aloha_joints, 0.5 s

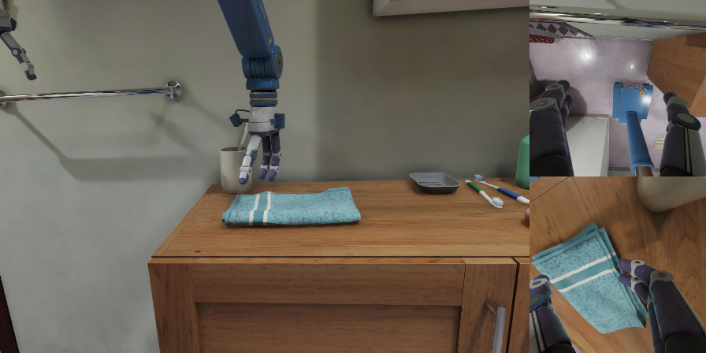R joints 103 16 55 -3 -48 6, 644 -364 67, -2 3 -100, 94 -34 -3, 90, tips 0 -99 131, 12 8 147, -12 8 147. L joints 132 0 66 0 -65 90, 659 225 307, 0 0 -100, 0 -100 0, 126, tips 0 75 145, 12 -74 147, -12 -74 147. Torso joints 822. Camera -153 -452 267, 96 11 -25, 10 -99 -5
[2.299, 0.001, 1.149, 0.000, -1.131, 1.568, 1.00, 0.000, 0.075, 0.145, 0.012, -0.074, 0.147, -0.012, -0.074, 0.147, 1.802, 0.280, 0.965, -0.050, -0.837, 0.111, 0.71, 0.000, -0.099, 0.131, 0.012, 0.008, 0.147, -0.012, 0.008, 0.147, 0.822]

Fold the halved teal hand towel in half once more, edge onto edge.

[2.299, 0.000, 1.149, 0.001, -1.132, 1.569, 1.00, 0.000, 0.075, 0.145, 0.012, -0.074, 0.147, -0.012, -0.074, 0.147, 1.710, 0.180, 0.860, -0.037, -0.879, -0.104, 0.72, 0.000, -0.099, 0.131, 0.012, 0.008, 0.147, -0.012, 0.009, 0.147, 0.822]
